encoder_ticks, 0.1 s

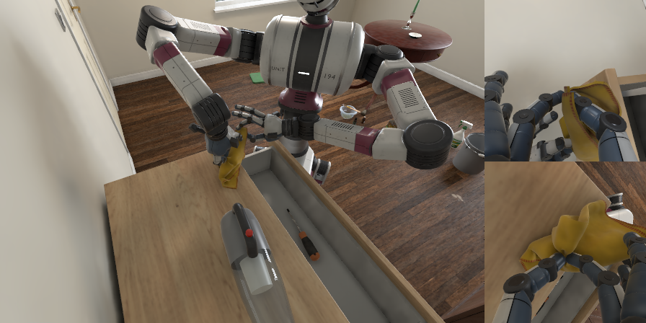R joints 120 34 57 101 -55 -83 -122, 447 -183 263, -33 -3 -94, -94 8 33, 0, tips 0 -9 145, 23 78 145, 0 8 147, -23 77 145. L joints 87 21 66 133 -25 33 -86, 312 -170 269, 13 -97 -20, 8 21 -97, 0, tips 0 8 145, 23 -77 145, 0 -7 148, -23 -78 145. Torso joints 241. Camera 962 45 826, -65 -21 -73, -31 95 0
3417,2435,2696,3196,1427,1101,655,0,0,-9,145,23,78,145,0,8,147,-23,77,145,3038,2291,2794,3564,1767,2424,1071,0,0,8,145,23,-77,145,0,-7,148,-23,-78,145,241

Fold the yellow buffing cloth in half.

3398,2464,2684,3212,1431,1120,646,0,0,18,128,23,78,145,0,-33,117,-23,77,145,3014,2267,2792,3560,1772,2448,1078,0,0,-20,127,23,-78,145,0,36,115,-23,-78,145,241
